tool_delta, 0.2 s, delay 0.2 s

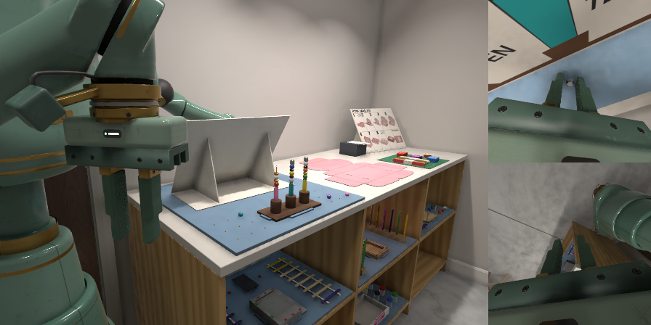R -118 140 286, 0 100 0, -98 0 20, 26. L -67 319 1130, 0 100 -1, -100 0 1, 22. Base. Camera 1142, 0 23 97, 100 0 0

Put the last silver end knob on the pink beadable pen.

R500500500 L500500500500499500494 B500500500
